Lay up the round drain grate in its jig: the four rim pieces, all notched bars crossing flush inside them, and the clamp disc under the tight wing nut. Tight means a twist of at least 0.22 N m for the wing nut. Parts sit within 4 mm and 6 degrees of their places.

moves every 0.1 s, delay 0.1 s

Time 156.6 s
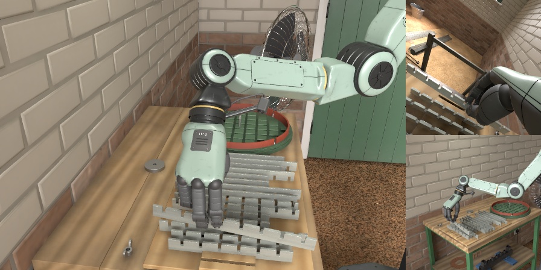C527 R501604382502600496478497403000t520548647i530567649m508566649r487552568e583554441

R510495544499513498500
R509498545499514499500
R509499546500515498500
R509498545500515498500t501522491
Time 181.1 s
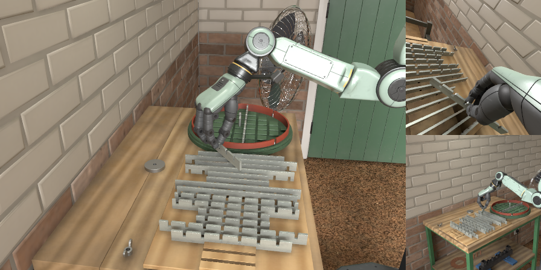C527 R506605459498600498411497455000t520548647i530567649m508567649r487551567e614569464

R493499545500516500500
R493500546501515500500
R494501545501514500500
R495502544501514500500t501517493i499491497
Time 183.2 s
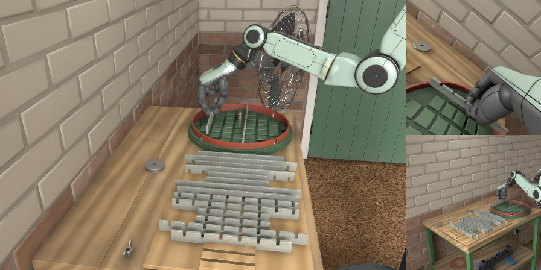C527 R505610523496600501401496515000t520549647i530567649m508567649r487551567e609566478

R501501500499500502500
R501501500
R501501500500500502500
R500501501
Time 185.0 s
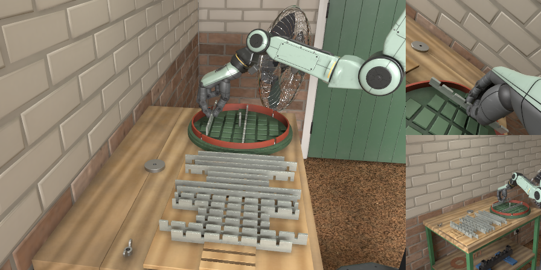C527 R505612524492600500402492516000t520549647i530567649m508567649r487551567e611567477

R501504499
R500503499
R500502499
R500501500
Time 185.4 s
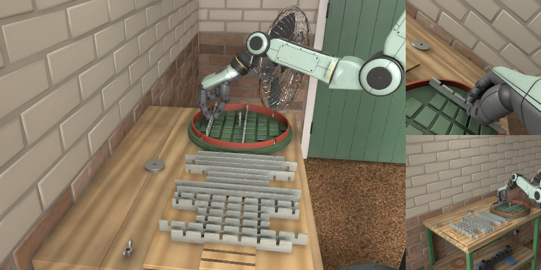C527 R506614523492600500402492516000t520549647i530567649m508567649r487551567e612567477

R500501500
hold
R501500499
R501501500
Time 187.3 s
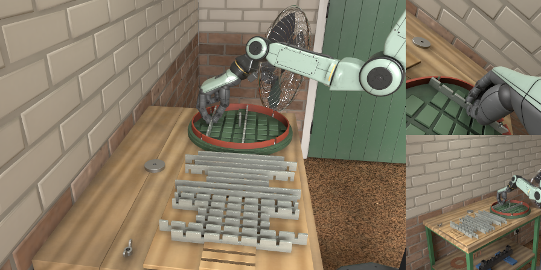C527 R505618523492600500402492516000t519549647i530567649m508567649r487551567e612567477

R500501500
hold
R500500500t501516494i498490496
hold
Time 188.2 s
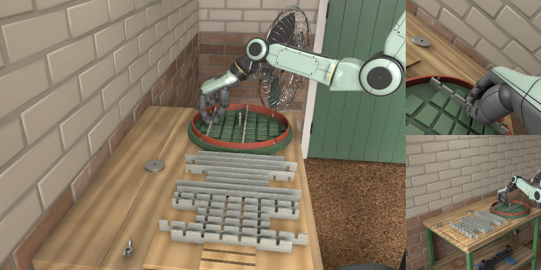C527 R505618524492600500402492516001t519547647i530567649m508567649r487551567e612567477

Ri500501500m500501500
Rt500499500i500501500m500502500
R500500500i500501500
hold
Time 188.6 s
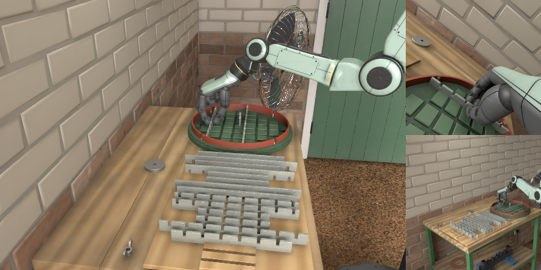C527 R505619524492600500402492516004t519546648i530569649m508569649r487551567e612567477

Rt500500499m500499500
Rm500499500
hold
R500498500
R500496500
R500492500
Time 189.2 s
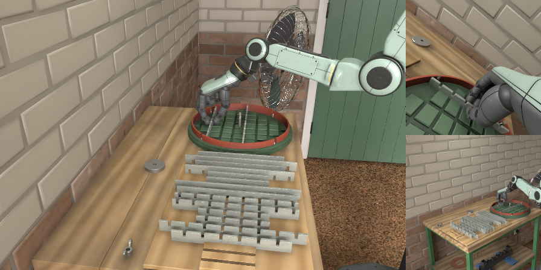C527 R505619524492600500402492516005t519545647i530570649m508569649r487551567e612567477

R500488500
R500485499t500499501m500501500r500499503
R500484497500500499500t500497501i500501500r500499506
R499486497500500498500t500496501m500502500r500499506
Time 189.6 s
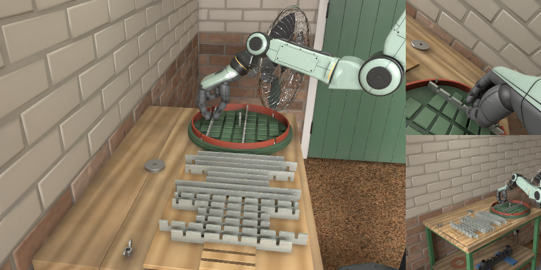C527 R505614523492600500402492516006t519545647i530570649m508570649r487551568e611567477

R499488497500500497500t500497501i500502500m500501501r500499507
R499491497r500499506
R499494498500500498500m500501501r500499505
R500497499
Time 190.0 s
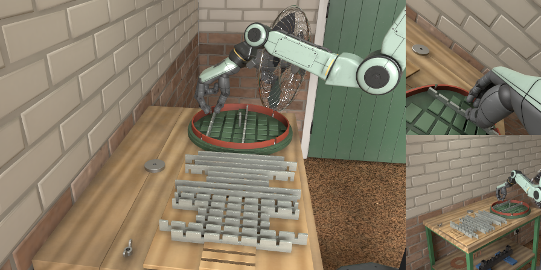C527 R505608522494600500401494516011t519541648i530571649m508571650r487549577e610567477

hold
hold
R501499494500498500500
R501499487500496500500m500499499
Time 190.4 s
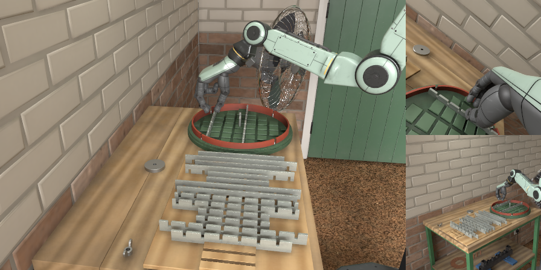C527 R505607522496600500401496516012t519541648i530572649m508572650r487549579e609566477

R501499479500493500500i500499500
R501498472500491499500i500500501m500499500
R501498465500488499500t501502500i500501500
R501497459499486499500t501506498i500499499m500498499r500500498
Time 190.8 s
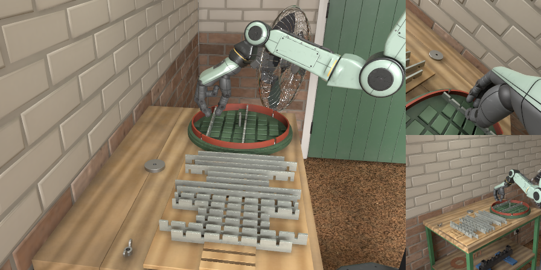C527 R505607511496600500400496504011t519541648i530572650m508571650r487549579e611567475

R502497457499485499500t500501500i500499500m501500500r500499500
R502497457500485499500t500503499i500497500m500498499r500500499
R502497457500485499500t500497501i500499501m500500501r500500501
R501496457499485499500t500501500i500500499m500499500
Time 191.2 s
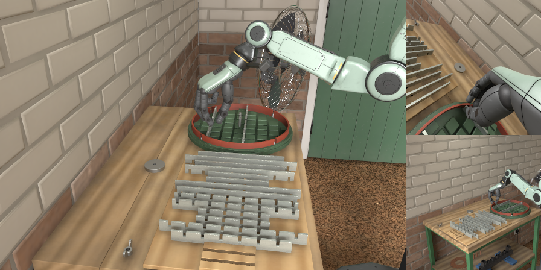C527 R506605492498600500402498481006t520545648i530570650m508569649r487548579e612568471

R501497455499485500500t500498501i501500500m500501501
R501499453499485500500
R502500453499485499500
R503500455500485499500
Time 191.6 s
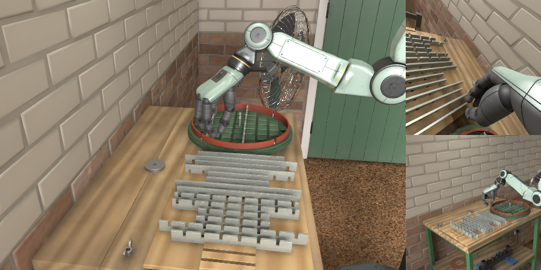C527 R506604472498600499409498459008t520543649i531570650m508570650r487548579e612569467

R503501456500485500500
R502502457499485500500
R504502457499484500500
R506500457499484500500
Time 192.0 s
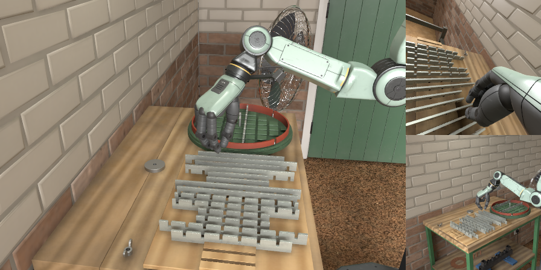C527 R507605452499600500421499439009t520543649i531570650m508570650r487548579e611569463

R507500458499484500500
R507501459499484500500
R507501458499484500500
R506501457499485500500
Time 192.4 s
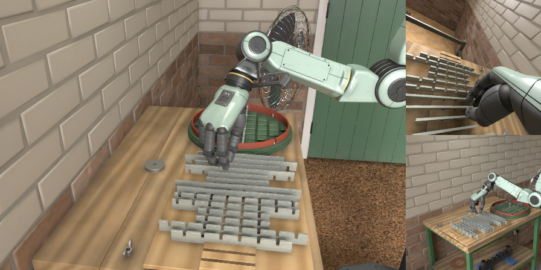C527 R510605434499600499438499421009t520543649i531570650m508570650r487548579e609568459

R506501456499485500500
R506501456499484499500
R503502457499485500500
R500503458499486500500
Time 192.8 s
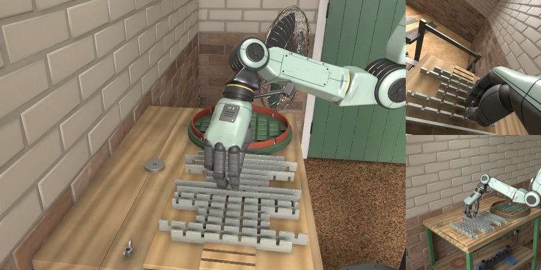C527 R513606416500600499456499410009t520543649i531570650m508570650r487548579e605567455

R497503458500487500500
R496503459500488500500
R496506462499490500500
R496509468499493500500
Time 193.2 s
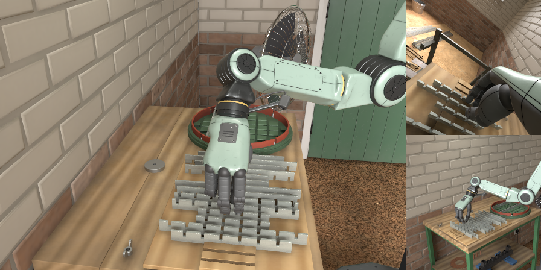C527 R512607398500600499475499403009t520543649i531570650m508570650r487548579e597563448

R497511479499496500500
R498512489499498500500
R499511497
R499509500499500501500
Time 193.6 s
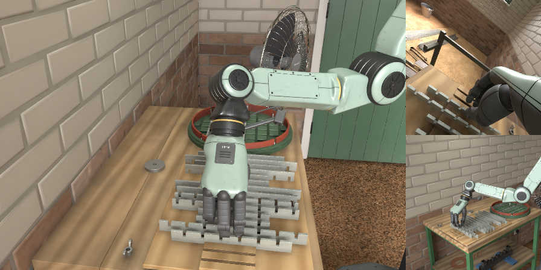C527 R510612387501600499483499401009t520543649i531570650m508570650r487548579e592560444

hold
hold
R500500500
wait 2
R500501500
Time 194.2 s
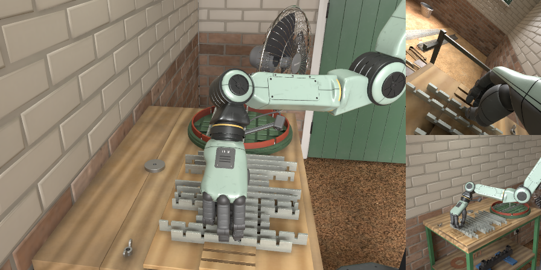C527 R510615387500600498483498401009t520543649i531570650m508570650r487548579e592560444

hold
R499502500
R499502500
R499503501
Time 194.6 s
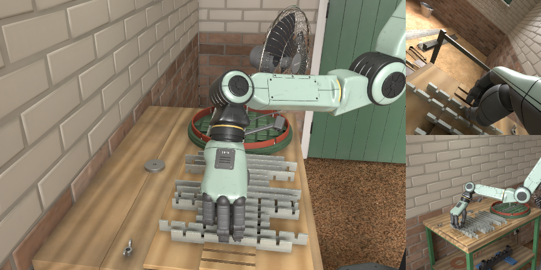C527 R510615387500600498483498401009t520543649i531570650m508570650r487548579e592560444

R499504501
R500504500
R500504500
R501504500
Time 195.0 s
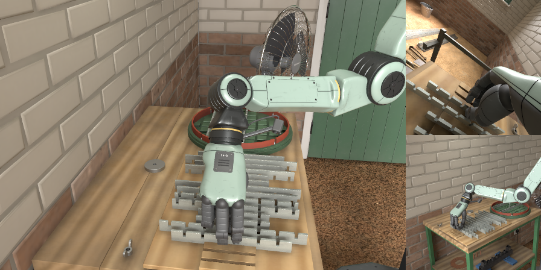C527 R510617387500600498483498401009t520543649i531570650m508570650r487548579e592560444

R501504500
R500504500
R500503500
R500502500
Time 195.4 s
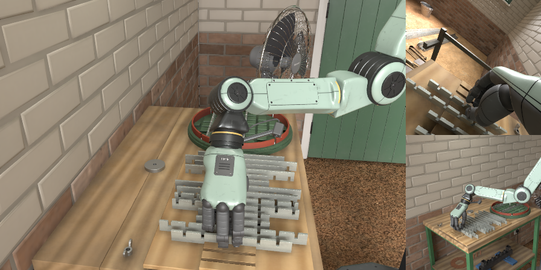C527 R510619387500600498483498401008t520543649i531570650m508570650r487548579e592560444

R500502500
R500502500
R501502500
hold
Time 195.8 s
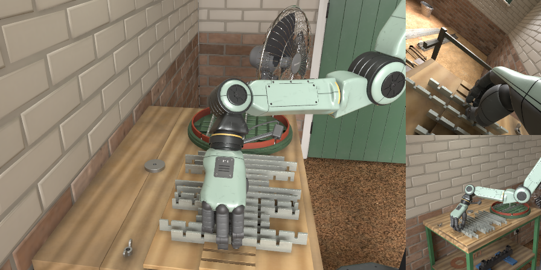C527 R510619387500600498483498401008t520543649i531570650m508570650r487548579e592560444

R500500500
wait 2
Rt500501500i499500500m500499500
R500499501t500505499i499498500m500497499r500500499
R500499502t501512496i499494498m500494497r500500497
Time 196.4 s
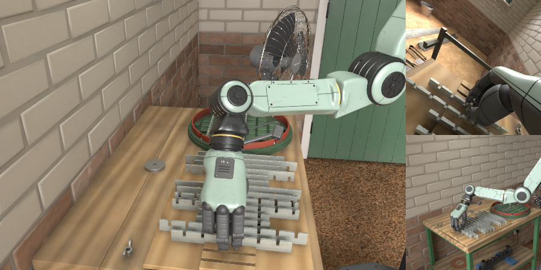C527 R510620387500600498483498401008t520543649i531570650m508570650r487548579e592560444

R500499503t502519493i498490497m500491496r500500496
Rt502519492i498490496m499490495r500500496
Rt502518493r500500497
Rr500500497
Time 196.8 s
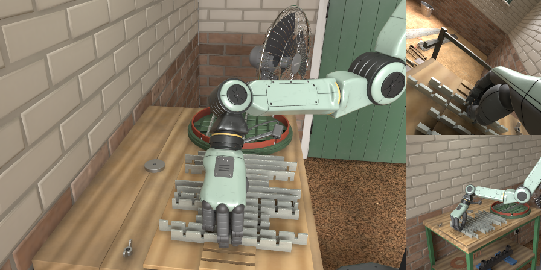C527 R510620388500600498483498401000t520548647i530567649m508567649r487548575e592560444

Rr500501497
Rr500501497
Rr500501497
hold
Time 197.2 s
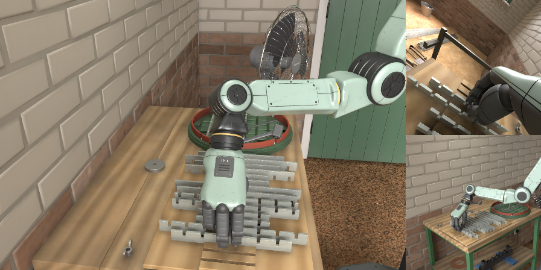C527 R510620388500600498483498401000t520548647i530567649m508567649r487549571e592560444

Rr500501498
hold
Rr500501498
hold
R500498501
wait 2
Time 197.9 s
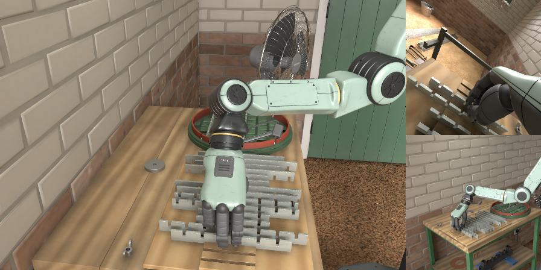C527 R510619388500600498483498401000t520548647i530567649m508567649r487551567e592560444

hold
R501498501
hold
R500496501
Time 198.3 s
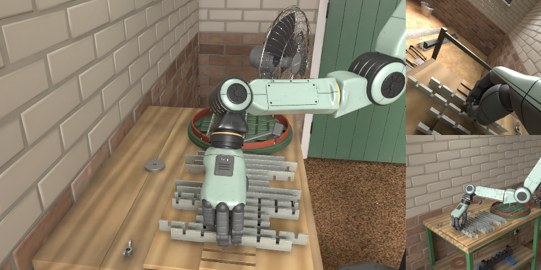C527 R510619388500600498483498401000t520548647i530567649m508567649r487551567e592560444

R500493501
R500491501501500500500
R500490501
R500487500
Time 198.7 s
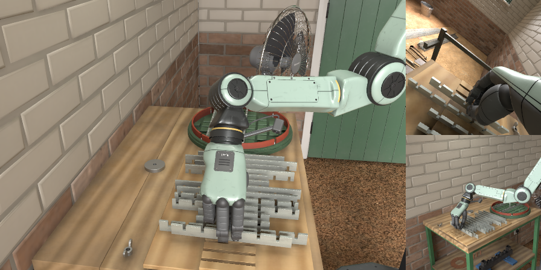C527 R510616389500600499483499401000t520548647i530567649m508567649r487551567e593560444

R500484500
R501481506500501500500
R503479515500503500500
R508483528499509499500
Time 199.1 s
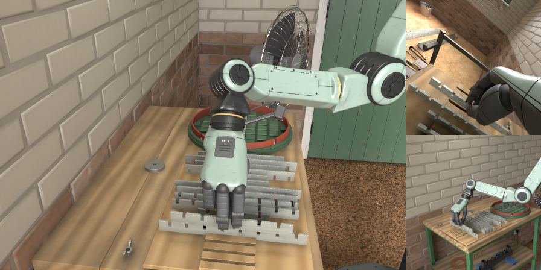C527 R510609390500600499482499402000t520548647i530567649m508567649r487551567e593560445

R511489538499514499500
R513495543500516500500
R513497542500516500500
R513498541500517500500
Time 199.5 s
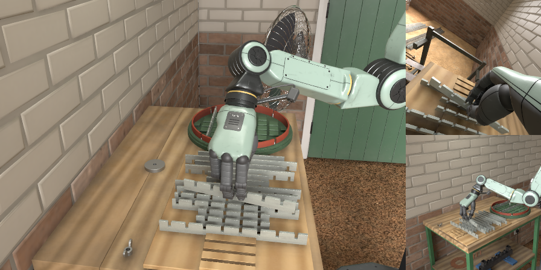C527 R515605407499600497462497408000t520548647i530567649m508567649r487551567e603566451

R512499541500517500500
R512500541501517500500
R512499542501517500500
R514499541500516500500
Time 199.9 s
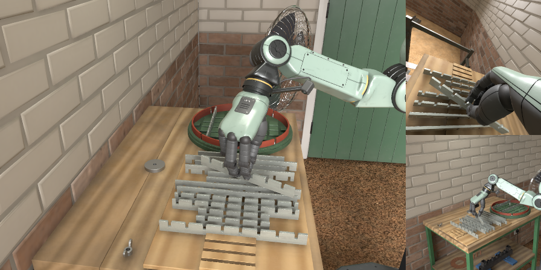C527 R521604425498600497439497421000t520548647i530567649m508567649r487551567e617570457

R515500541500516500500
R514500542501517500500t501517493r500501500
R513500543501517500500
R514501543501517500500
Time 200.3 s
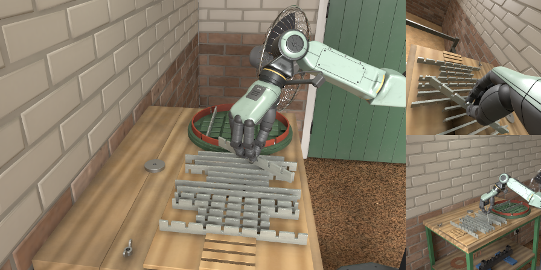C527 R527604444497600497421496438000t520548647i530567649m508567649r487552567e630572459

R514501542501517500500
R514501543501517500500
R514501544501517500500
R514500544501517500500
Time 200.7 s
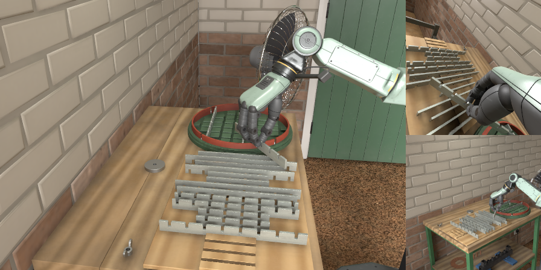C527 R534605463496600498408496461000t519548647i530567649m508567649r487552567e640573459

R515499543501517500500
R516500543501516500500
R516500544501516500500
R516501544501515500500
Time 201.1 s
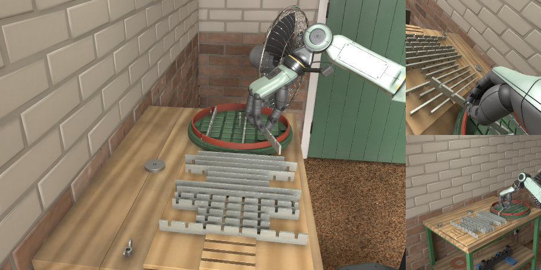C527 R541604482495600498401495485000t519548647i530567649m508567649r487552567e646573456

R515501543501514500500
R513501545501513500500
R510501545501512499500
R507502542501509499500
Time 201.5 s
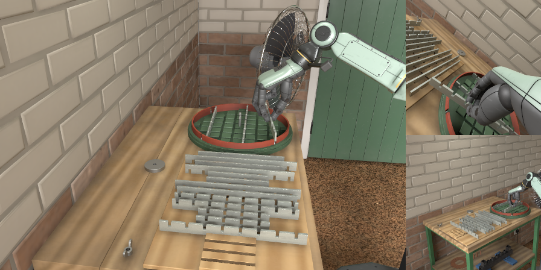C527 R547605498494600499400494504000t519548647i530567649m508567649r487552567e646573454

R505502536501506499500
R503506526501504500500
R501510517501503500500
R501511509
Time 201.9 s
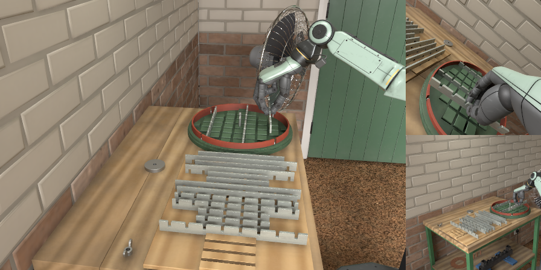C527 R550607515495600499401495515000t519548647i530567649m508567649r487552567e642573457

R500509503
hold
hold
R500499500501500500500
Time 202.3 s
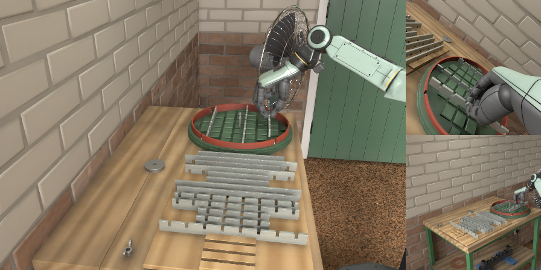C527 R550610516495600500401495515000t519548647i530567649m508567649r487552567e641573457

hold
hold
R501500500
hold
R501501500
